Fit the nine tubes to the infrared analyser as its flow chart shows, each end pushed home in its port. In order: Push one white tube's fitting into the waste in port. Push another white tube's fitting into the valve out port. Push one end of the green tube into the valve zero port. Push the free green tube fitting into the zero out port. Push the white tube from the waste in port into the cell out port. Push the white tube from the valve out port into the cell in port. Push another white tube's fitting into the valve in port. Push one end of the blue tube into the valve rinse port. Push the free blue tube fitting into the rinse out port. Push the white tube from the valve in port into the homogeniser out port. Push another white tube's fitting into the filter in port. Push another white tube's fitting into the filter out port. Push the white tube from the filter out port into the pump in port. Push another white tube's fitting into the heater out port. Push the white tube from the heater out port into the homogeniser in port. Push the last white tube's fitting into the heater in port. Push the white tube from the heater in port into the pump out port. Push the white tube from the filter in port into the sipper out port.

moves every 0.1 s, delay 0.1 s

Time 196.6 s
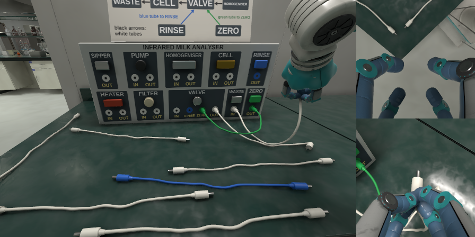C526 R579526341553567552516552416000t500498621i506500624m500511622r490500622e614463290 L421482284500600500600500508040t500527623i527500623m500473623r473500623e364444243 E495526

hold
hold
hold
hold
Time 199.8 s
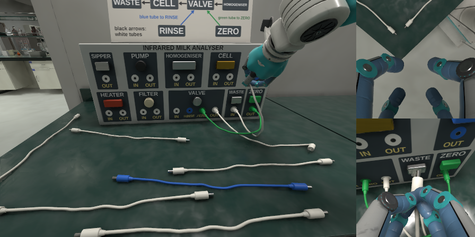C526 R553521361503563578570555453000t500498621i506500624m500510622r490500622e612460291 L421482284500600500600500508040t500527623i527500623m500473623r473500623e364444243 E495526

R489498518501489500500
R491498516501490500500
R494498512501492500500
R496497508501495500500
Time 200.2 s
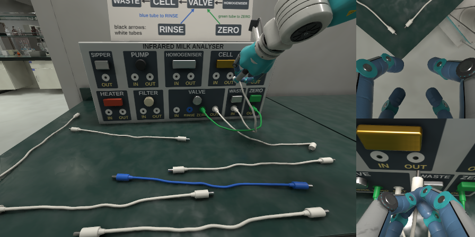C526 R548520369490562578577555466000t500498621i506500624m500510622r490500622e611460292 L421481284500600500600500508040t500527623i527500623m500473623r473500623e364444243 E495526

R498497504
R499498501500499501500
hold
hold
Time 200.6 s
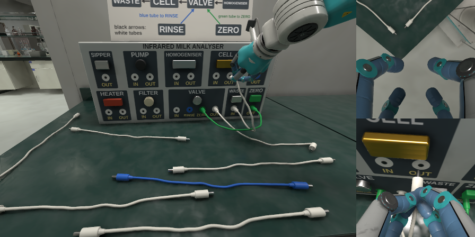C526 R547520371487561578577556469000t500498621i506500624m500510622r490500622e610460292 L421481284500600500600500508040t500527623i527500623m500473623r473500623e364444243 E495526

hold
hold
hold
hold
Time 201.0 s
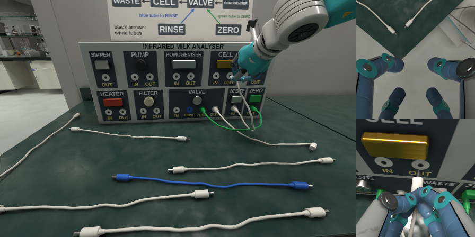C526 R547520371487561578577556469000t500498621i506500624m500510622r490500622e610460292 L421481284500600500600500508040t500527623i527500623m500473623r473500623e364444243 E495526

hold
hold
hold
hold
